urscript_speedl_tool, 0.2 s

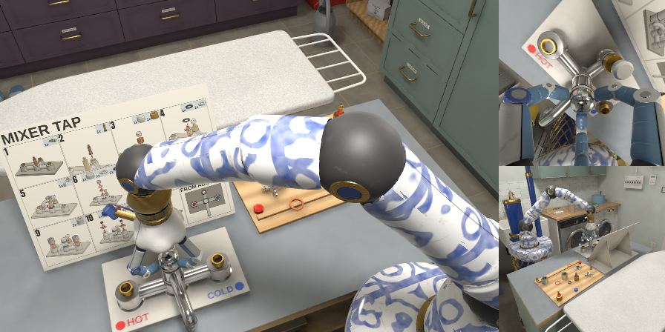R -168 747 457, 0 100 0, 75 0 66, 40, tips 0 -28 132, 24 15 132, -24 14 132. Base. Camera 853, -2 73 68, 100 3 0

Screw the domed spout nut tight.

speedl(in_tool([0.002, 0.003, 0.002, 0.00, 0.01, -1.99]), a=5)
rq_move(182)
set_thumb([0.000, 0.000, 0.005])
set_index([0.000, 0.000, 0.000])
set_middle([0.000, 0.000, 0.000])
set_base([0.000, 0.000, 0.00])
